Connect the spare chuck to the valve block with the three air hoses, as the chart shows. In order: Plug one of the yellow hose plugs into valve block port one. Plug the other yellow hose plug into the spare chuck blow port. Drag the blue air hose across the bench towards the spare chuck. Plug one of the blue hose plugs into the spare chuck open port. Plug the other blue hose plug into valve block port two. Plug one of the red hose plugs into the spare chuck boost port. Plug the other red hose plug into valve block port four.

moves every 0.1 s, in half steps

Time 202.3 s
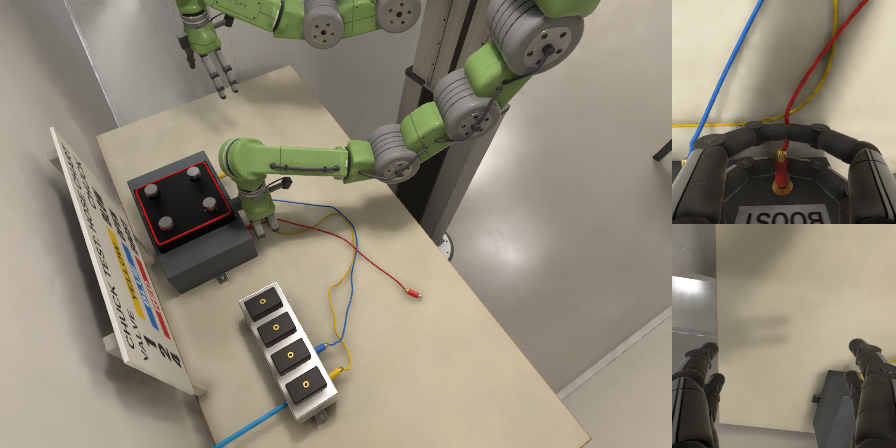C559 R426676468500600500564500423126t518426647i518574647m482574647r482426647e498640473 L460714378500600499546499411000t518507630i518497630m482487630r482510629e536662391

L492496491
L491496492
L489494491
Lm500520488
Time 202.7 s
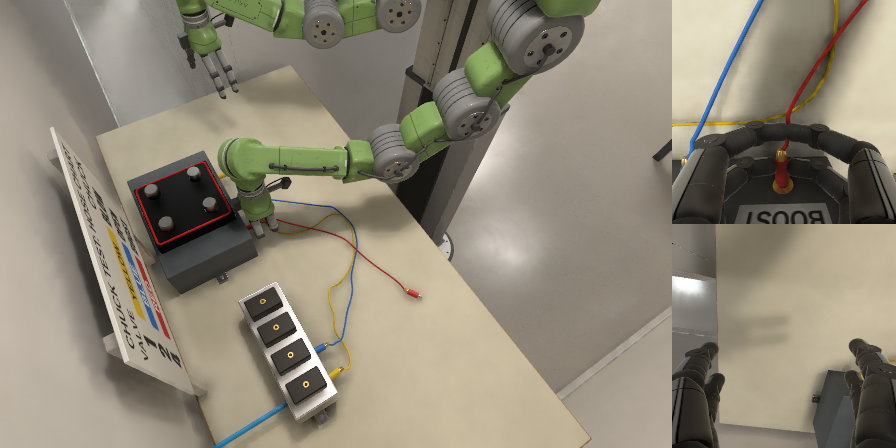C559 R426676468500600500564500423126t518426647i518574647m482574647r482426647e498640473 L460714378500600499546499411000t518507630i518497630m482487630r482510629e536662391

hold
L492496491
L492496491
L492496491
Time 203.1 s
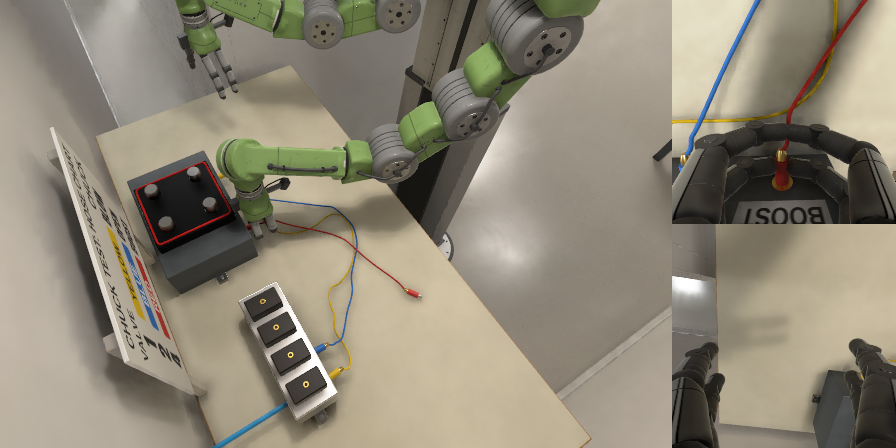C559 R426676468500600500564500423126t518426647i518574647m482574647r482426647e498640473 L459714378500600499546499411000t518507630i518497630m482487630r482510629e535662391

L491496492
hold
L491496492
L489496491
L488496489
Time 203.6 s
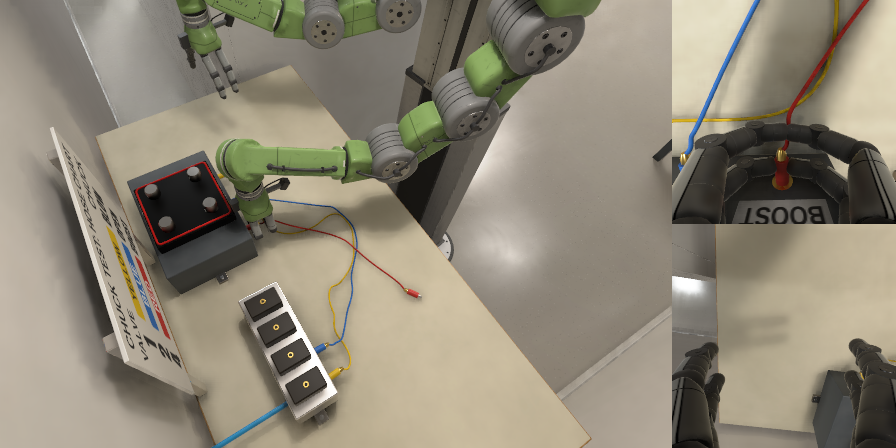C559 R426676468500600500564500423126t518426647i518574647m482574647r482426647e498640473 L459714377500600499546499411000t518507630i518497630m482487630r482510629e535661391

hold
L488496489
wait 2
L491496489
L494496492
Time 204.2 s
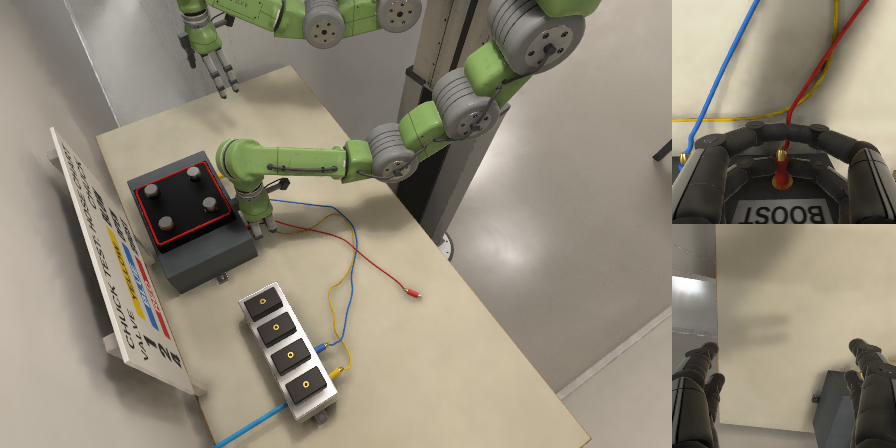C559 R426676468500600500564500423126t518426647i518574647m482574647r482426647e498640473 L459714377500600499546499411000t518507630i518497630m482487630r482510629e535661390

L496496495
L499496496
L502496499
L504496499
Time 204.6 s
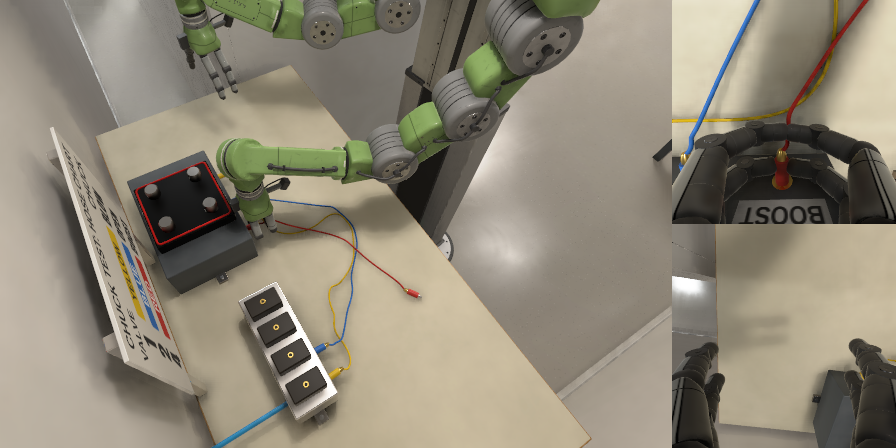C559 R426676468500600500564500423126t518426647i518574647m482574647r482426647e498640473 L459713378500600499546499411000t518507630i518497630m482487630r482510629e535662391

L506498500
L506498500
hold
L506498500
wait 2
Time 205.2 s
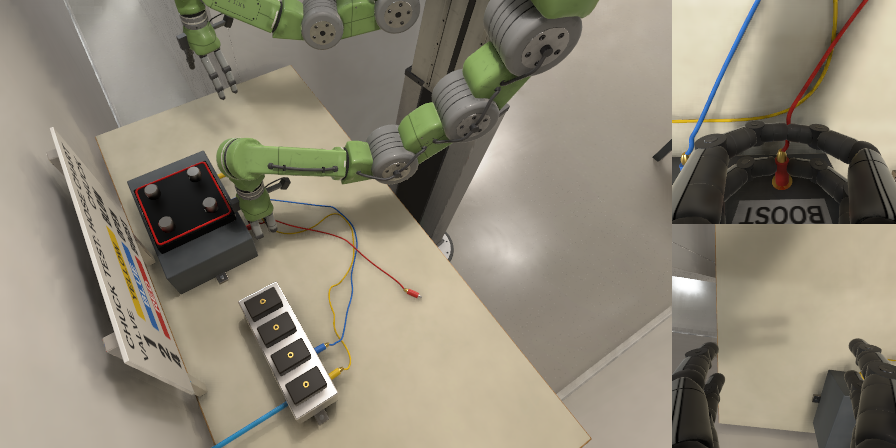C559 R426676468500600500564500423126t518426647i518574647m482574647r482426647e499640473 L460713378500600499546499411000t518507630i518497630m482487630r482510629e536662391

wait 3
Lt501490493i500515489m500518490r500485491
L504498502t501500497i500502496m500507495r500496496
Lt500512500i500486500m500495500r500508501
Lt500516501i500480501m500490500r500512501
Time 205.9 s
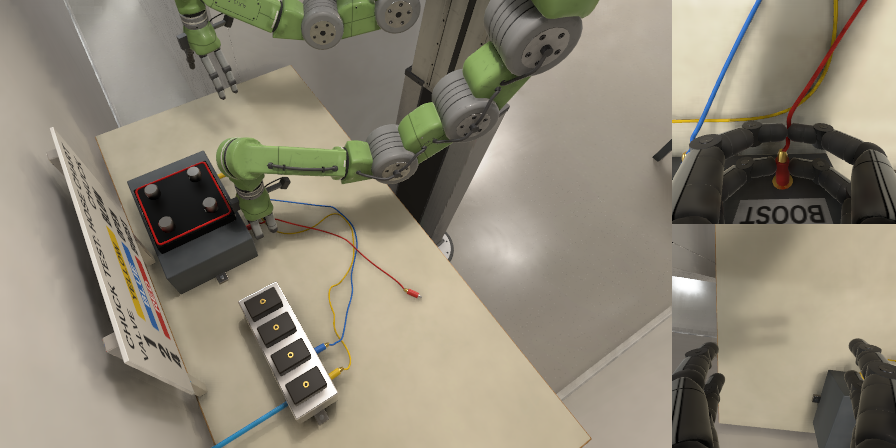C559 R426676468500600500564500423126t518426647i518574647m482574647r482426647e499640473 L460713378500600499546499411006t518513629i518492629m482485630r482513629e536662391

Lt500516503i500478502m500489501r500513502
Lt500509501i500487501m500492501r500509501
L502496499t500502500i500496500m500497500r500503500
L502494499t500499499
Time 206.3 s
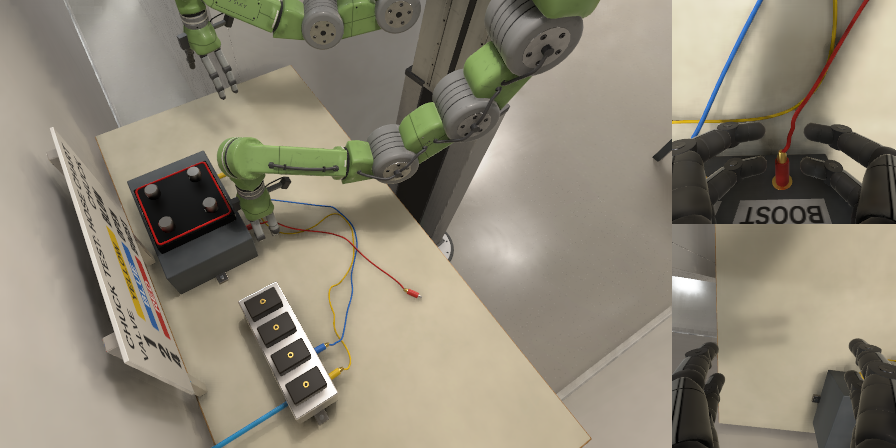C559 R426676468500600500564500423126t518426647i518574647m482574647r482426647e499640473 L460713378500600499546499411033t518524631i518476630m482476630r482524630e536662391

L503494500m500501500r500499500
Li500501500
hold
hold
L506480500
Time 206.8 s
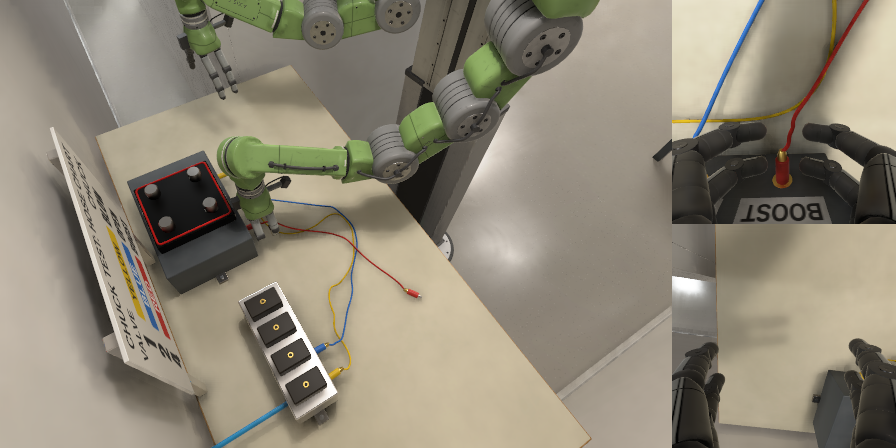C559 R426676468500600500564500423126t518426647i518574647m482574647r482426647e499640473 L460712378500600499546499411031t518523631i518477630m482477630r482523630e536662391

L513464502503498500500
L535460507503488500500
L560468509500476500500
L570478506499468498500
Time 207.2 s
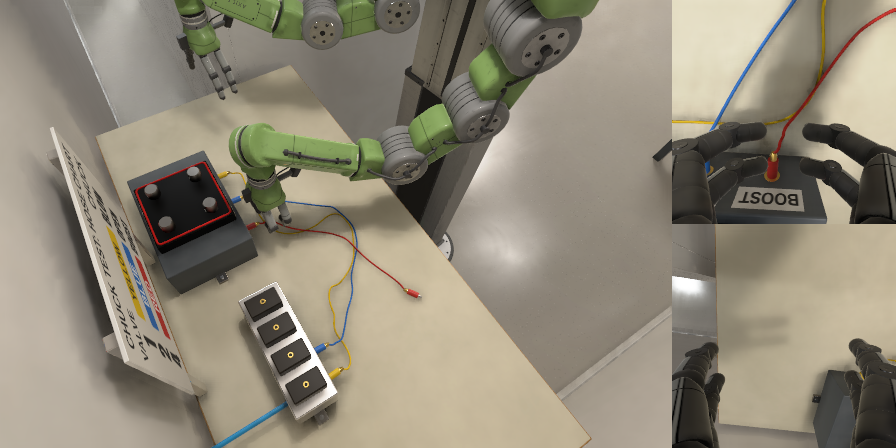C559 R426676468500600500564500423126t518426647i518574647m482574647r482426647e499640473 L468705379499600500556500417031t518523631i518477630m482477630r482523630e541664392

L570490498500464497500
L565500490502464499500
L563504481502464499500
L560504475500462497500
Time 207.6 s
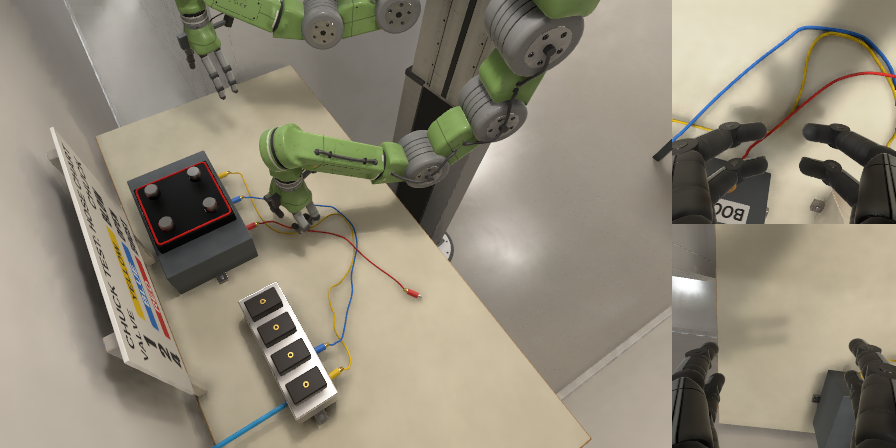C559 R426676468500600500564500423126t518426647i518574647m482574647r482426647e498640473 L482704376499600500576501436031t518523631i518477630m482477630r482523630e553668392

L559506476500462497500
L557506475499462498500
L556508473499464498500
L556508473502464499500
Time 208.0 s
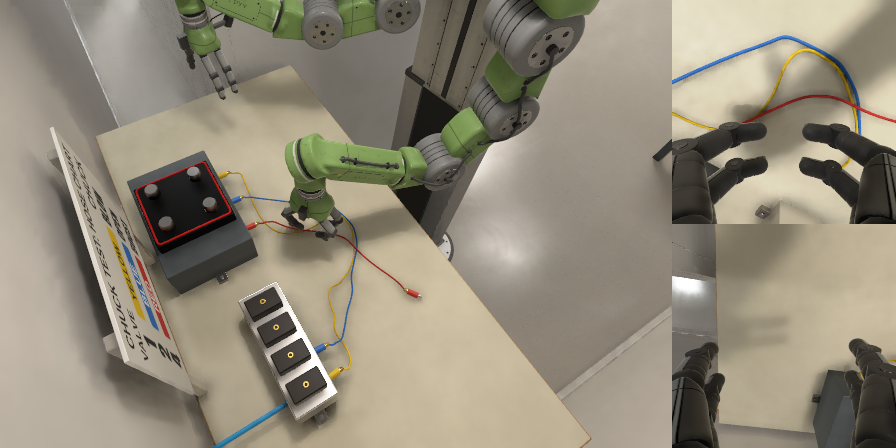C559 R426676468500600500564500423126t518426647i518574647m482574647r482426647e498640473 L494706371500600500591500459031t518523631i518477630m482477630r482523630e562670393

L556508473502464499500
L556508473499464498500
L555508472499464498500
L555506472500462500500
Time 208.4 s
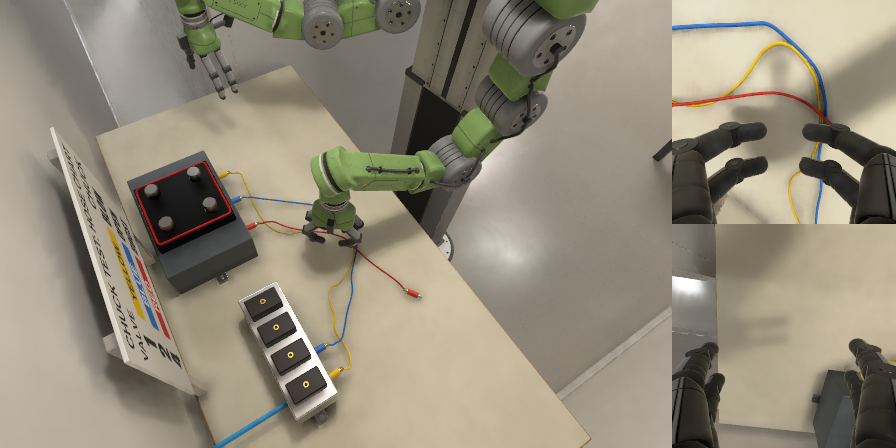C559 R426676468500600500564500423126t518426647i518574647m482574647r482426647e498640473 L506707365500600500599500486031t518523631i518477630m482477630r482523630e571673394

L552506471500462500500
L550506473499464498500
L550506473500464497500
L549508471500464497500
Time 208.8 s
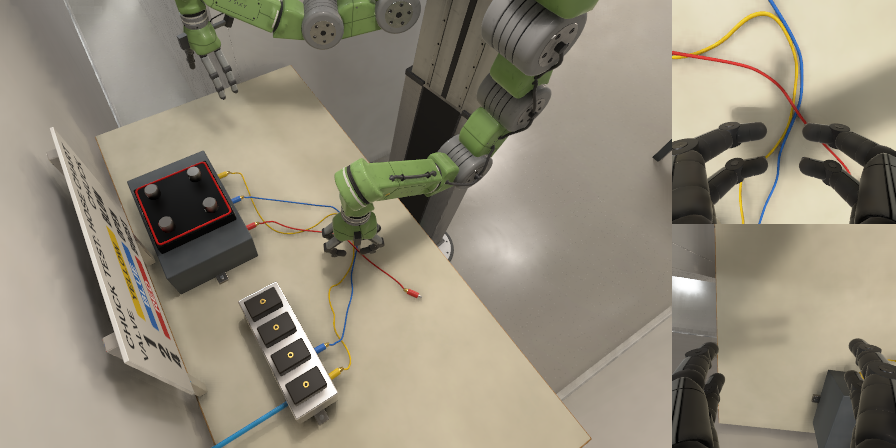C559 R426676468500600500564500423126t518426647i518574647m482574647r482426647e498640473 L517708358500600501599500514031t518523631i518477630m482477630r482523630e578674396

L546508471499464498500
L548506473500464500500
L548506473500464500500
L546506471499462498500
